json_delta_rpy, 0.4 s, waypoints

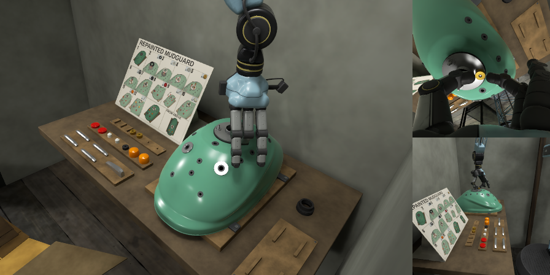R 687 -164 210, 0 0 -100, -65 -76 0, 21, tips 0 -24 158, 30 104 172, 0 20 160, -30 103 172. Base. Camera 148 -490 626, 64 52 -57, 66 -74 7

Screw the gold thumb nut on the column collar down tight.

{"arm": {"position": {"x": 1.3, "y": -1.5, "z": 0.0}, "rotation": {"roll": 0.1, "pitch": 0.2, "yaw": 46.4}, "grip": 0.13, "thumb": {"thumb_x": 0.0, "thumb_y": 1.3, "thumb_z": 0.1}, "index": {"index_x": 0.0, "index_y": 19.9, "index_z": -14.1}, "middle": {"middle_x": 0.0, "middle_y": -0.6, "middle_z": -0.1}, "ring": {"ring_x": 0.0, "ring_y": 20.4, "ring_z": -14.8}}, "base": {"forward": -0.3, "left": 0.0, "turn_left": 0.0}}
